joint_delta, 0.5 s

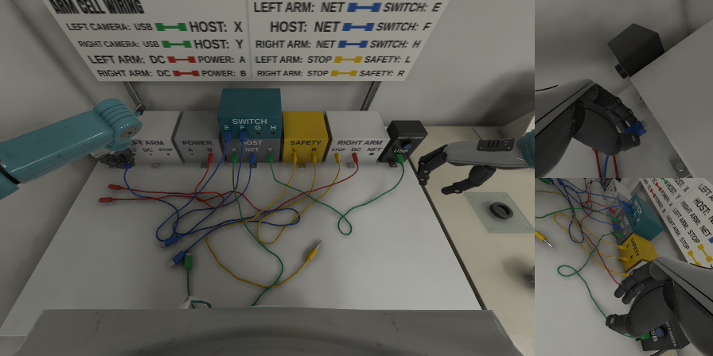R joints 83 95 -85 121 106 -50 -33, 370 -359 174, 0 0 -100, 64 77 0, 28, tips 16 25 124, 24 68 125, 7 69 125. L joints 65 50 -74 86 38 -99 131, 518 425 56, 14 0 -99, 5 -100 1, 10, tips 15 -30 125, 25 -54 126, 7 -55 126. Torso joints 352. Base. Head 0 55. Camera 125 0 547, 57 0 -82, 0 -100 0

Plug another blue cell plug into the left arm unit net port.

R500500500501500500500499t500500500i500500500m500500500 L507484500470496511481490t507471489i495516493m499512494 B500500500
